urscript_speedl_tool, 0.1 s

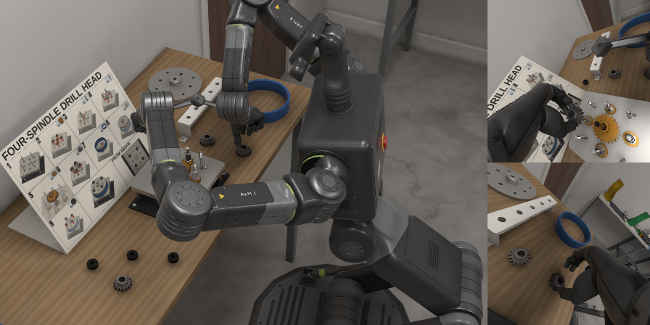R -7 1334 1521, 0 100 0, 36 0 93, 39, tips 15 20 124, 24 73 125, 6 74 125, -10 41 66, -21 39 59. L -222 1226 1388, 0 100 1, 36 1 -93, 18, tips 14 -29 124, 24 -63 125, 6 -62 126, -10 -42 56, -22 -42 51. Camera 1391, 0 68 73, 100 0 0

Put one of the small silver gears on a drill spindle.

speedl(in_tool([-0.007, 0.000, 0.065, 0.00, 0.00, 0.00]), a=5) # right
rq_move(151) # right
set_thumb([0.000, 0.000, 0.000]) # right
set_index([0.000, 0.000, 0.000]) # right
set_middle([0.000, 0.000, 0.000]) # right
set_ring([0.000, 0.000, 0.000]) # right
set_little([0.000, 0.000, 0.000]) # right
speedl(in_tool([0.000, 0.010, 0.041, 0.00, 0.00, 0.00]), a=5) # left
rq_move(246) # left
set_thumb([0.000, 0.000, 0.000]) # left
set_index([0.000, 0.000, 0.000]) # left
set_middle([0.000, 0.000, 0.000]) # left
set_ring([0.000, 0.000, 0.000]) # left
set_little([0.000, 0.000, 0.000]) # left
